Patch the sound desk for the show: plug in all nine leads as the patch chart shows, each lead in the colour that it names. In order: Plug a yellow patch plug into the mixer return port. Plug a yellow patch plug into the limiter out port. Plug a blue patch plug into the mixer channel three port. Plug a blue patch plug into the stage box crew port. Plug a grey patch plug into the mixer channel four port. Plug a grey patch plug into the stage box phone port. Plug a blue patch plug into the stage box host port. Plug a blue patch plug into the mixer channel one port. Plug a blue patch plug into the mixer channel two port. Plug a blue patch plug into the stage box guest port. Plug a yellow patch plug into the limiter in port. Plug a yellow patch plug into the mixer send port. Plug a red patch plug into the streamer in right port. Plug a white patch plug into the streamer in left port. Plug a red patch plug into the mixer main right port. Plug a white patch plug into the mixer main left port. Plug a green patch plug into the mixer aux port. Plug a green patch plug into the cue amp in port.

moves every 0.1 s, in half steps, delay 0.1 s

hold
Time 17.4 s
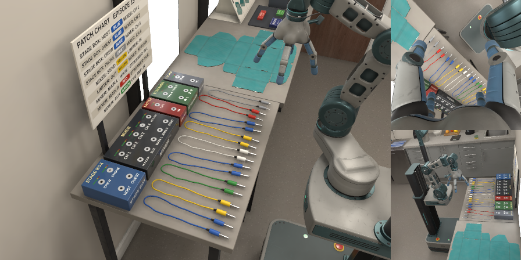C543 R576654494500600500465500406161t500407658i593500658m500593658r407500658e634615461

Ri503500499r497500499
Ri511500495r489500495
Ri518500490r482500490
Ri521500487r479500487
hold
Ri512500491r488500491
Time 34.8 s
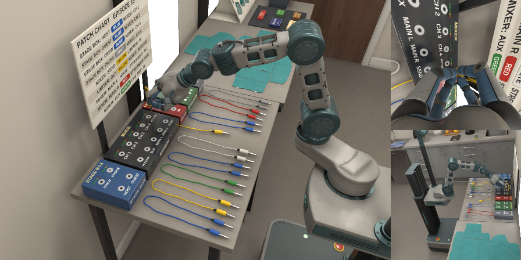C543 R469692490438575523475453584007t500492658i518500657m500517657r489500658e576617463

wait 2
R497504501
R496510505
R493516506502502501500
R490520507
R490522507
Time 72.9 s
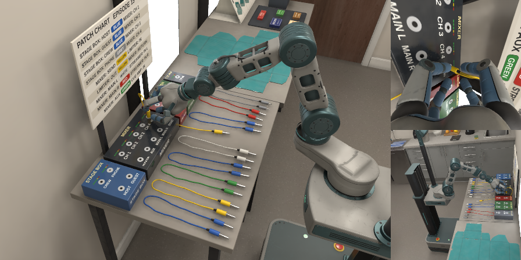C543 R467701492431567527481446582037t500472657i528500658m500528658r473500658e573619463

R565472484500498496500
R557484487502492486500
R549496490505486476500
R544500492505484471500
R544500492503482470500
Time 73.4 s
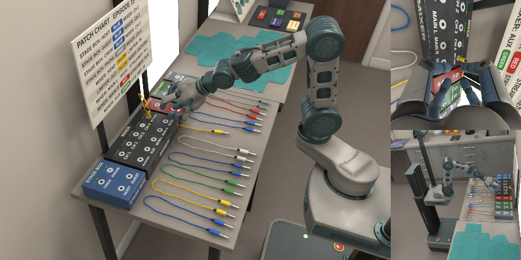C543 R483695488435572525471446579037t500472657i528500658m500528658r473500658e588614462

R544500492501482470500
R544500492501480470500
R544500492501480470500
R544500492500480471500
R544502492500478471500
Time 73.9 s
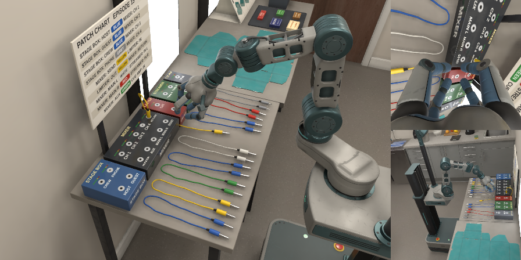C543 R495695485453586517445456571037t500472657i528500658m500528658r473500658e593613463

R543502494498478471500
R541502493498478472500
R540502495497478474500
R540502495495478473500
R540502495495478473500
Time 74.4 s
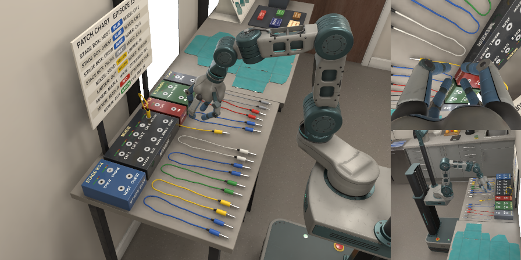C543 R508696483473596509423473558037t500472657i528500658m500528658r473500658e594613464

R537502495495476473500
R537502495492476474500
R537504497490478475500
R537504497491478476500
R537504497491476476500
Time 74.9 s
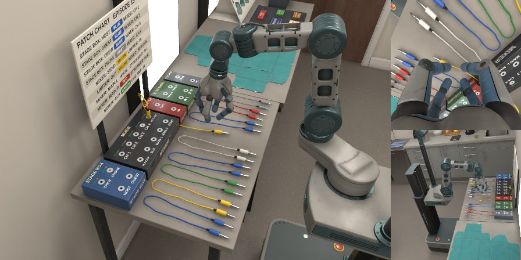C543 R519696481495600499409496540037t500472657i528500658m500528658r473500658e590614466

R535504496489476477500
R534506498487478476500
R531506499486478478500
R532506497486478478500
R532506497486478478500
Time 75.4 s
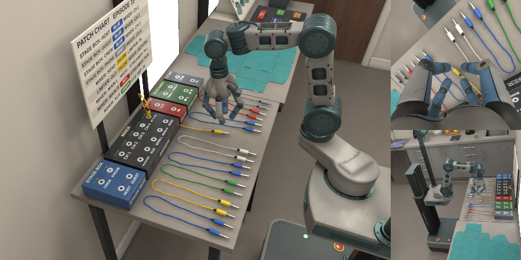C543 R529697480517598490404519519037t500472657i528500658m500528658r473500658e585616469

R531508499483478479500
R528510502483478481500
R528510502481480480500
R528510502481480480500
R526510501481480480500
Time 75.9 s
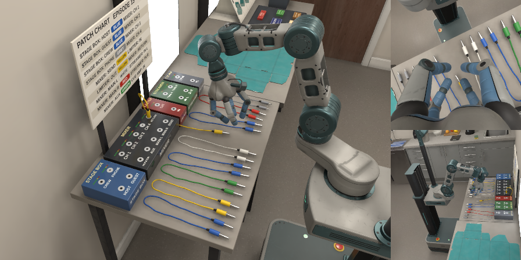C543 R538699480538590481408538494037t500472657i528500658m500528658r473500658e576618472

R526510501480480482500
R525512503478480481500
R522514504478482481500
R520514505477482483500
R518512504481484484500
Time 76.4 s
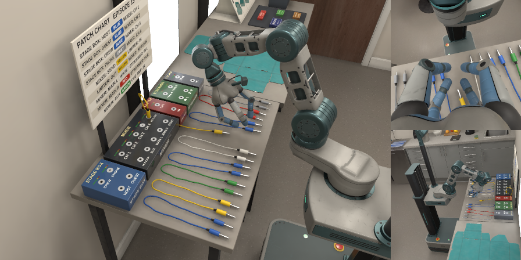C543 R545702481557577473419550469037t500472657i528500658m500528658r473500658e566623474

R514508504484488488500
R507504503491492491500
R502502501495496496500
hold
hold
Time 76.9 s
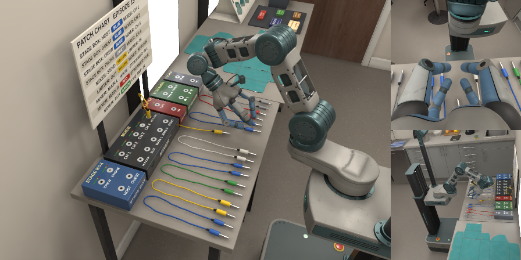C543 R549704481567568470427552455037t500472657i528500658m500528658r473500658e560627476

R488504503502496501500
R472510507502492501500
R458518509500488500500
R451522510500484500500
R448524513502482501500
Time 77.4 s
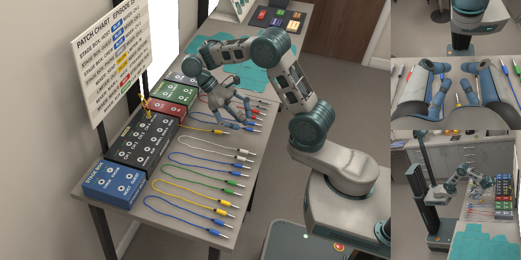C543 R542706483569568474431552450037t500472657i528500658m500528658r473500658e553632477

R445524514502482501500
R443524513500482500500
R447522510501484498500
R458518509503486499500
R472512507502490501500
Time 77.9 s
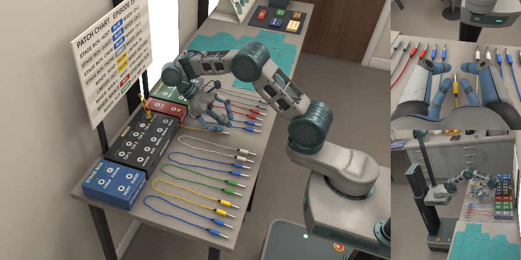C543 R529712487573567485439552441037t500472657i528500658m500528658r473500658e543643476

R485506504
hold
hold
hold
R500500500
R500504500
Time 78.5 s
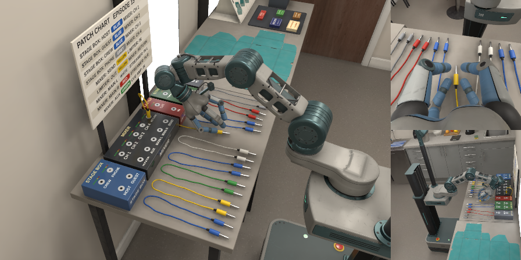C543 R525714488573567488441553438037t500472657i528500658m500528658r473500658e540647476

R500508500
R500510500
R500510500
R499510502
R499510502500502500500
